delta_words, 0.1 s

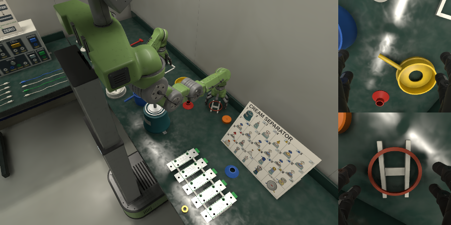R 294 1101 989, -1 100 0, -95 0 30, 110, tips 18 -63 146, 18 63 147, -18 62 146, -18 -63 147. L -69 965 1205, 0 100 0, 59 0 81, 126, tips 18 74 147, 18 -74 147, -18 -74 147, -18 74 147. Base. Camera 1919, -2 77 64, 100 2 0

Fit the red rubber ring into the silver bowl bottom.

R left 1 down 9 away 1 tipaway 0 open 1t500500500i500500500m500500500r500500500 L right 0 B500500500
